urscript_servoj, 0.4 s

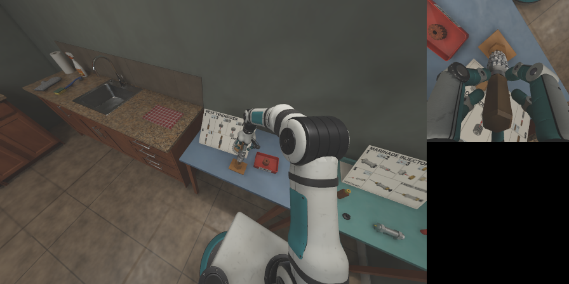R joints -36 42 88 0 50 -58, 550 352 262, 0 -1 -100, -7 100 -1, 44, tips 0 -30 147, 29 -9 146, 17 24 146, -18 25 147, -29 -9 146. Torso joints 903. Base. Camera 6 230 982, 52 33 -79, 54 -84 0
servoj([-0.6218, 0.7371, 1.5302, -0.0017, 0.8778, -1.0174])
rq_move(183)
set_thumb([0.000, -0.030, 0.147])
set_index([0.029, -0.009, 0.146])
set_middle([0.017, 0.024, 0.146])
set_ring([-0.018, 0.025, 0.147])
set_little([-0.029, -0.009, 0.146])
set_torso([0.903])
set_base([0.000, 0.000, 0.0000])

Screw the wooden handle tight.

servoj([-0.6240, 0.7383, 1.5293, -0.0071, 0.8777, -1.8639])
set_thumb([0.000, -0.030, 0.146])
set_middle([0.018, 0.025, 0.146])
set_ring([-0.018, 0.024, 0.147])
set_little([-0.029, -0.010, 0.147])
set_base([0.000, 0.000, 0.0001])
